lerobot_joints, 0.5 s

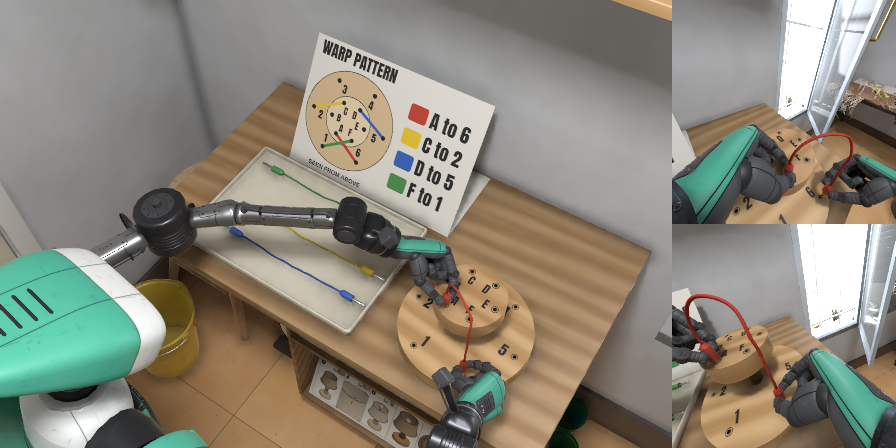R joints 89 86 -84 106 -94 22 -116, 603 -324 91, 33 70 -64, 91 -42 0, 2, tips 14 35 124, 16 60 125, 7 45 63, -10 43 56, -22 42 51. L joints 105 -2 -83 53 88 -42 53, 649 -229 173, -16 -65 -74, -97 26 -2, 1, tips 17 -35 123, 16 -58 125, 7 -45 63, -10 -43 56, -22 -42 51. Torso joints 157. Base. Camera 60 -647 1356, 38 45 -80, 72 -69 -5
{"right_j1.pos": 88.9, "right_j2.pos": 85.9, "right_j3.pos": -84.4, "right_j4.pos": 106.3, "right_j5.pos": -94.1, "right_j6.pos": 21.9, "right_j7.pos": -116.3, "right_grip.pos": 2, "right_thumb_x.pos": 14.1, "right_thumb_y.pos": 35.4, "right_thumb_z.pos": 123.6, "right_index_x.pos": 15.8, "right_index_y.pos": 59.6, "right_index_z.pos": 125.2, "right_middle_x.pos": 6.6, "right_middle_y.pos": 45.1, "right_middle_z.pos": 62.8, "right_ring_x.pos": -9.9, "right_ring_y.pos": 42.9, "right_ring_z.pos": 55.8, "right_little_x.pos": -21.8, "right_little_y.pos": 42.0, "right_little_z.pos": 50.5, "left_j1.pos": 104.7, "left_j2.pos": -1.7, "left_j3.pos": -83.0, "left_j4.pos": 52.9, "left_j5.pos": 88.4, "left_j6.pos": -41.8, "left_j7.pos": 53.3, "left_grip.pos": 1, "left_thumb_x.pos": 16.8, "left_thumb_y.pos": -35.4, "left_thumb_z.pos": 123.5, "left_index_x.pos": 16.3, "left_index_y.pos": -58.2, "left_index_z.pos": 125.3, "left_middle_x.pos": 6.6, "left_middle_y.pos": -45.0, "left_middle_z.pos": 62.7, "left_ring_x.pos": -10.0, "left_ring_y.pos": -43.0, "left_ring_z.pos": 55.9, "left_little_x.pos": -21.9, "left_little_y.pos": -41.7, "left_little_z.pos": 51.0, "t1.pos": 157.5, "forward.pos": 0.0, "left.pos": 0.0, "turn_left.pos": 0.0}

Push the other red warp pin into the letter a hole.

{"right_j1.pos": 88.9, "right_j2.pos": 85.8, "right_j3.pos": -84.4, "right_j4.pos": 106.1, "right_j5.pos": -93.9, "right_j6.pos": 22.0, "right_j7.pos": -116.5, "right_grip.pos": 0, "right_thumb_x.pos": 15.2, "right_thumb_y.pos": 48.2, "right_thumb_z.pos": 119.1, "right_index_x.pos": 17.7, "right_index_y.pos": 47.3, "right_index_z.pos": 121.1, "right_middle_x.pos": 6.6, "right_middle_y.pos": 45.2, "right_middle_z.pos": 62.8, "right_ring_x.pos": -10.1, "right_ring_y.pos": 43.1, "right_ring_z.pos": 55.8, "right_little_x.pos": -21.4, "right_little_y.pos": 42.1, "right_little_z.pos": 50.4, "left_j1.pos": 104.0, "left_j2.pos": -2.1, "left_j3.pos": -83.2, "left_j4.pos": 52.2, "left_j5.pos": 88.3, "left_j6.pos": -41.7, "left_j7.pos": 52.8, "left_grip.pos": 0, "left_thumb_x.pos": 19.8, "left_thumb_y.pos": -71.4, "left_thumb_z.pos": 104.5, "left_index_x.pos": 23.3, "left_index_y.pos": -21.2, "left_index_z.pos": 103.3, "left_middle_x.pos": 6.6, "left_middle_y.pos": -45.1, "left_middle_z.pos": 62.7, "left_ring_x.pos": -10.2, "left_ring_y.pos": -43.3, "left_ring_z.pos": 55.8, "left_little_x.pos": -21.6, "left_little_y.pos": -41.7, "left_little_z.pos": 51.0, "t1.pos": 157.2, "forward.pos": 0.0, "left.pos": 0.0, "turn_left.pos": 0.0}
